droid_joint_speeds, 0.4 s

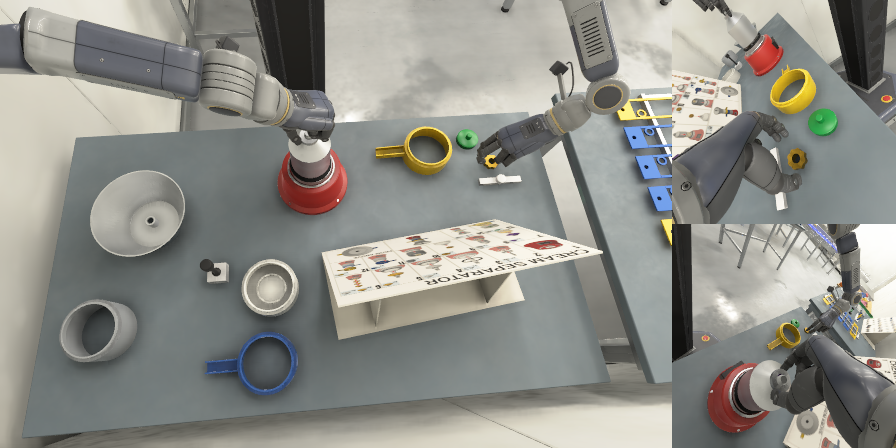R joints 56 72 -122 116 83 -40 -42, 281 -73 208, 0 0 -100, -13 99 0, 19, tips 14 22 124, 15 67 126, 6 45 63, -10 43 56, -22 42 51. L joints 69 52 -99 47 100 -76 -123, 381 360 48, 0 0 -100, 14 99 0, 61, tips 15 -9 125, 24 -85 126, 6 -85 125, -10 -40 66, -22 -39 60. Torso joints 744. Base. Camera 655 -171 791, -30 13 -94, 34 94 2

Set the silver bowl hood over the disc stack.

[0.00, -0.04, -0.04, -0.04, -0.02, 0.02, -0.03, 0.96, 0.000, 0.000, 0.000, 0.000, 0.000, 0.000, 0.000, 0.000, 0.000, 0.000, 0.000, 0.000, 0.000, 0.000, 0.000, 0.00, 0.00, 0.00, 0.00, 0.00, 0.00, 0.00, 0.37, 0.000, 0.000, 0.000, 0.000, 0.000, 0.000, 0.000, 0.000, 0.000, 0.000, 0.000, 0.000, 0.000, 0.000, 0.000, 0.000, 0.000, 0.000, 0.000]
